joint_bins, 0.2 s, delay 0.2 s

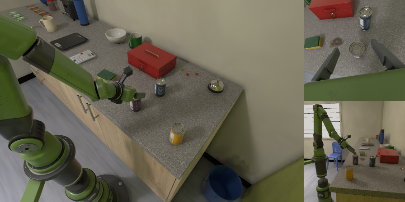R joints -19 6 142 94 35 35, 304 225 124, 37 64 -67, 87 -50 0, 93. Camera 344 -263 603, 6 67 -74, 100 -7 2

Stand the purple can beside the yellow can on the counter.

125 145 129 157 134 93 227
